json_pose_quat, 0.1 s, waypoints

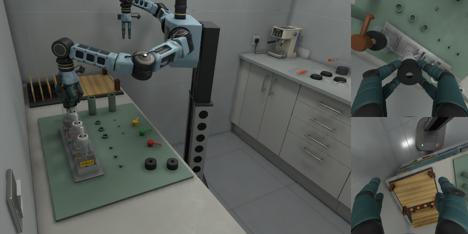R 340 -332 348, 0 0 -100, 0 100 0, 112, tips 19 -66 131, 19 66 131, -19 66 131, -19 -66 131. L 561 405 230, 0 0 -100, -80 61 0, 29, tips 19 22 130, 19 -23 130, -19 -23 131, -19 23 131. Base. Camera 299 1469 736, -15 -86 -48, -99 14 6
{"right": {"position": [0.340, -0.332, 0.348], "rotation": [0.001, 0.000, -1.000, 0.000], "gripper": 0.112, "thumb": [0.019, -0.066, 0.131], "index": [0.019, 0.066, 0.131], "middle": [-0.019, 0.066, 0.131], "ring": [-0.019, -0.066, 0.131]}, "left": {"position": [0.561, 0.405, 0.230], "rotation": [0.001, -0.444, 0.896, 0.002], "gripper": 0.029, "thumb": [0.019, 0.022, 0.130], "index": [0.019, -0.023, 0.130], "middle": [-0.019, -0.023, 0.131], "ring": [-0.019, 0.023, 0.131]}, "base": [0.000, 0.000, 0.000]}

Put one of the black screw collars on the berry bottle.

{"right": {"position": [0.340, -0.332, 0.347]}, "left": {"position": [0.561, 0.405, 0.220], "rotation": [0.000, -0.497, 0.868, 0.002], "gripper": 0.014, "thumb": [0.019, 0.015, 0.128], "index": [0.020, -0.012, 0.127], "middle": [-0.018, -0.011, 0.127], "ring": [-0.018, 0.010, 0.127]}, "base": [0.000, 0.000, 0.001]}
